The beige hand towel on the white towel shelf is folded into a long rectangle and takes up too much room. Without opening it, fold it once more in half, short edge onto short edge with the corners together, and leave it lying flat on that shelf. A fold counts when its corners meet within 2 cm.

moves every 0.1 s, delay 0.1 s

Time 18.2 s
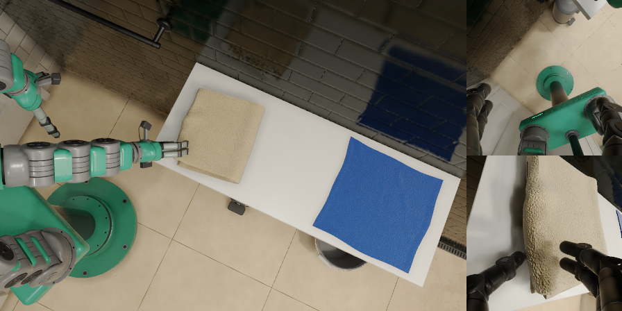C579 R464777316566570529575440474042t500468645i512527646m488527646e365696285 L389729331500600500528500404126t500575645i512426647m488426647e328667318

Rt500499500
Rt500502501i500498501m500499501
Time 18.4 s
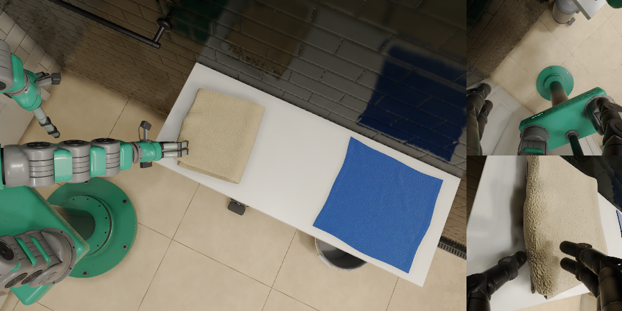C579 R464777316566570529575440474041t500470645i512527646m488528646e365696285 L389729331500600500528500404126t500575645i512426647m488426647e328667317

Rt500505500i500495500m500496500
Rt500505500i500494500m500495500
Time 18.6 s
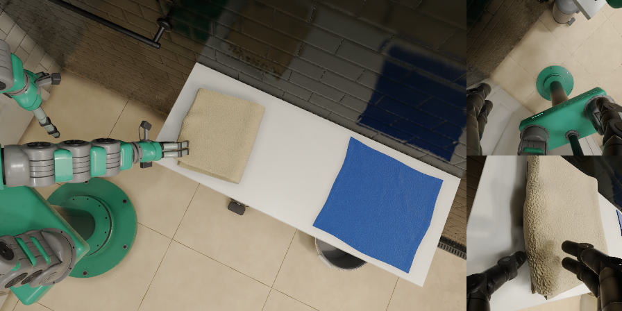C579 R464777316566570529575440474043t500469646i512529647m488530647e365696285 L389729331500600500528500404126t500575645i512426647m488426647e328667317

Rt500506500i500494500m500495500
Rt500506500i500494500m500495500
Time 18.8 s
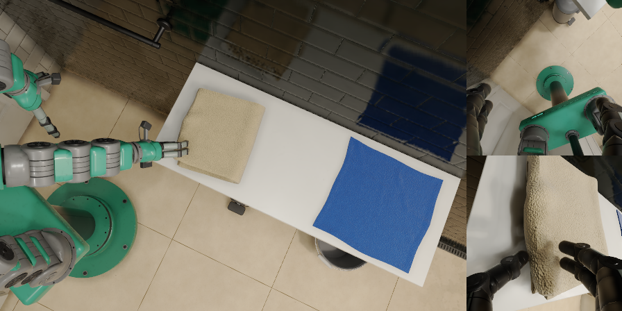C579 R464777316566570529575440474036t500473646i512525647m488526647e365696285 L389729331500600500528500404126t500575645i512426647m488426647e328667317

Rt500505500i500494500m500495500
Rt500506500i500494500m500495500
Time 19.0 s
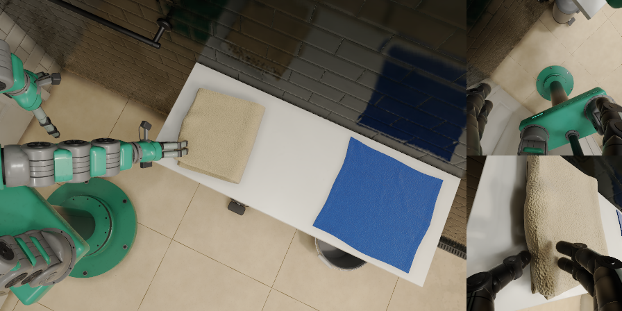C579 R464777316566570529575440474029t500476646i512522647m488523647e365696285 L389729331500600500528500404126t500575645i512426647m488426647e328667317

Rt500505500i500494500m500495500
Rt500506500i500494500m500495500
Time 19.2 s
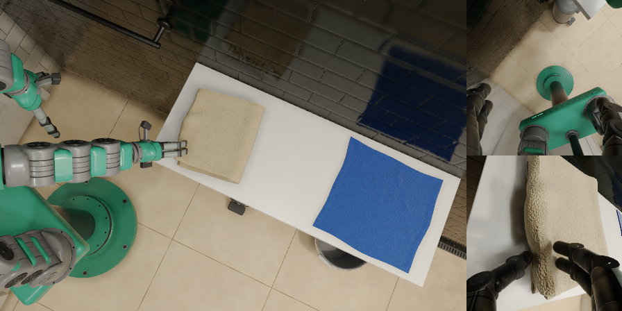C579 R464777316566570529575440474023t500479646i512518647m488521647e365696285 L389729331500600500528500404126t500575645i512426647m488426647e328667317

Rt500506500i500494500m500495500
Rt500506500i500494500m500495500
